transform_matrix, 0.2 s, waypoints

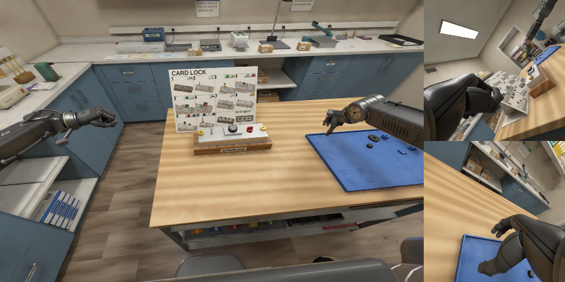R 567 -560 98, 0 1 -100, 87 -48 0, 58, tips 12 4 105, 20 74 106, 5 74 105, -8 34 55, -17 32 50. L 597 319 171, 29 -62 -73, -24 69 -68, 0, tips 29 -54 85, 17 -35 54, 4 -34 54, -8 -32 49, -19 -32 46. Base. Head -5 48. Camera 132 -7 551, 66 -6 -74, -9 -100 0
right matrix: 0.485 0.875 -0.001 0.567 0.875 -0.485 0.006 -0.560 0.005 -0.004 -1.000 0.098; gripper: 0.058; thumb: 0.012 0.004 0.105; index: 0.020 0.074 0.106; middle: 0.005 0.074 0.105; ring: -0.008 0.034 0.055; little: -0.017 0.032 0.050
left matrix: -0.925 -0.242 0.292 0.597 -0.375 0.691 -0.618 0.319 -0.052 -0.681 -0.730 0.171; gripper: 0.000; thumb: 0.029 -0.054 0.085; index: 0.017 -0.035 0.054; middle: 0.004 -0.034 0.054; ring: -0.008 -0.032 0.049; little: -0.019 -0.032 0.046
base: 0.000 0.000 0.000
head: -0.086 0.838

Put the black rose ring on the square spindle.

right matrix: 0.530 0.848 -0.002 0.563 0.848 -0.530 -0.002 -0.607 -0.003 -0.001 -1.000 0.088; middle: 0.005 0.074 0.106
left matrix: -0.925 -0.242 0.292 0.597 -0.375 0.691 -0.618 0.320 -0.052 -0.681 -0.730 0.171; thumb: 0.029 -0.055 0.085; index: 0.017 -0.035 0.053; ring: -0.008 -0.032 0.050; little: -0.018 -0.031 0.046
